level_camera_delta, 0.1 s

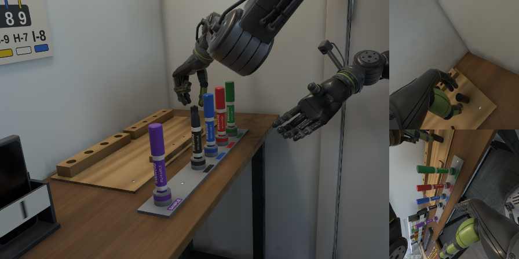R 199 202 744, -67 -8 -74, -49 79 37, 96, tips 15 -12 123, 21 106 124, 4 106 125, -13 107 122, -28 104 102. L -18 234 999, 0 100 0, 77 0 -63, 36, tips 15 -21 124, 24 -72 125, 6 -72 126, -10 -40 66, -21 -39 59. Camera 1045, -2 30 95, 100 6 0

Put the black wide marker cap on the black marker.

R500500500500500500500t500500500 L500503500500500500501t500501500i500500500m500500500r500500499l500499499
